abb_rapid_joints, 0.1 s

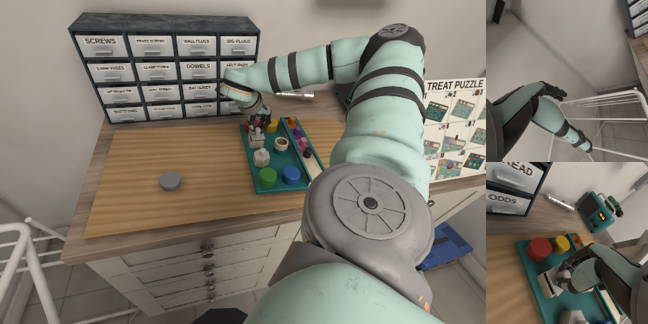R joints 91 101 -104 110 -143 108 -79, 375 -537 77, 3 1 -100, -27 -96 -2, 11, tips 12 28 104, 20 49 104, 6 52 106. L joints 115 75 -68 105 125 -108 91, 480 202 369, 0 0 -100, -100 0 0, 81, tips 13 10 103, 18 -89 104, 3 -90 105. Torso joints 271. Base. Head -52 42. Camera 94 -66 490, 39 -58 -71, -78 -62 8
T_ROB_R: MoveAbsJ [91.1,100.7,-104.2,110.0,-143.2,108.2,-78.9], vmax, fine, tool0;
T_ROB_R: g_MoveTo 10.7;
T_ROB_R: Set_thumb [12.1,27.6,104.0];
T_ROB_R: Set_index [19.6,49.3,104.2];
T_ROB_R: Set_middle [5.9,52.5,105.6];
T_ROB_L: MoveAbsJ [114.6,75.4,-67.8,104.9,125.4,-108.4,91.4], vmax, fine, tool0;
T_ROB_L: g_MoveTo 80.6;
T_ROB_L: Set_thumb [12.7,10.3,103.3];
T_ROB_L: Set_index [17.8,-89.0,104.3];
T_ROB_L: Set_middle [3.4,-89.5,105.2];
Set_torso [271.1];
Set_base [0.0,0.0,0.0];
Set_head [-51.5,42.3];

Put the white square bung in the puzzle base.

T_ROB_R: MoveAbsJ [90.3,100.2,-104.3,109.8,-143.0,107.2,-77.9], vmax, fine, tool0;
T_ROB_R: g_MoveTo 0.0;
T_ROB_R: Set_thumb [12.2,36.8,101.1];
T_ROB_R: Set_index [18.9,45.9,102.9];
T_ROB_R: Set_middle [5.1,45.9,102.8];
T_ROB_L: MoveAbsJ [114.7,75.4,-67.8,104.9,125.4,-108.4,91.4], vmax, fine, tool0;
Set_base [0.1,0.0,0.0];
Set_head [-51.4,42.2];
